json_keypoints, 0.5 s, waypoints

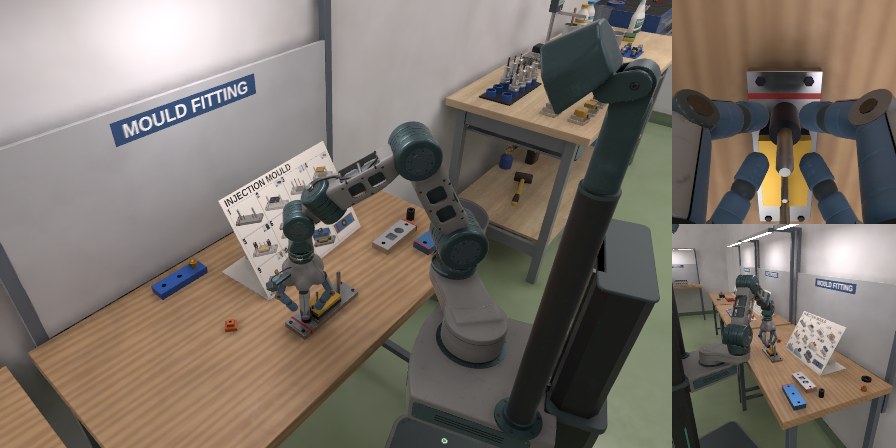R 462 28 919, -1 -2 -100, 45 -90 2, 42, tips 0 -29 157, 29 0 157, 0 32 157, -31 0 157. Base. Camera 42 817 1819, 32 -74 -59, -92 -39 -1
{"arm": {"points": [462.8, 30.6, 1038.9, 447.8, 55.6, 918.5, 475.4, 0.0, 919.5], "thumb": [0.0, -29.3, 157.1], "index": [29.3, 0.0, 156.9], "middle": [0.0, 31.8, 157.3], "ring": [-31.2, 0.0, 157.2]}, "base": [0.0, 0.0, 0.000]}

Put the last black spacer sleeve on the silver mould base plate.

{"arm": {"points": [402.6, -47.3, 1121.6, 431.8, -6.6, 1008.5, 458.3, -60.6, 1012.0], "thumb": [0.0, -29.7, 157.1], "index": [29.9, 0.0, 156.9], "middle": [0.0, 30.3, 157.1], "ring": [-30.4, 0.0, 157.2]}}
